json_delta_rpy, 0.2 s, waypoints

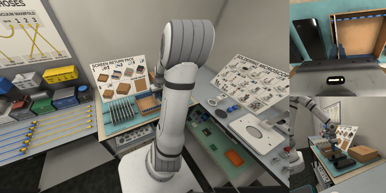R 437 -170 65, 0 0 -100, 0 100 0, 8. Base. Head -23 46. Camera -2 119 612, 64 -27 -72, -39 -92 0

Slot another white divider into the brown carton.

{"arm": {"position": {"x": 0.0, "y": 0.0, "z": 3.0}, "rotation": {"roll": 0.0, "pitch": -0.1, "yaw": 0.0}, "grip": 0.08}}
